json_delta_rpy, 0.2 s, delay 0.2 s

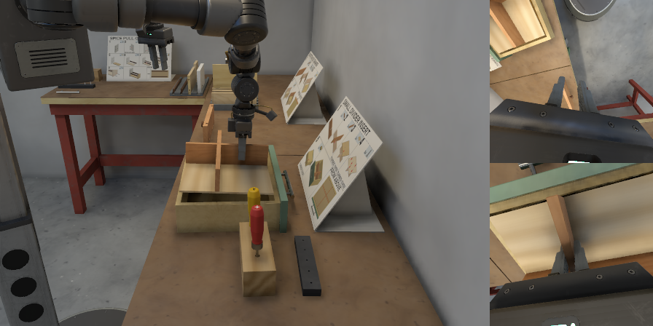R 531 -156 959, -7 -2 -100, -48 -87 5, 12. L 414 167 1188, 9 5 -99, -49 87 0, 26. Base. Camera -64 -1140 1469, 48 77 -42, 85 -53 0

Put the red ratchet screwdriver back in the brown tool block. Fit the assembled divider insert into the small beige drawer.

{"right": {"position": {"x": 2.0, "y": 1.3, "z": -3.3}, "rotation": {"roll": 0.1, "pitch": 0.3, "yaw": 0.0}, "grip": 0.00}}
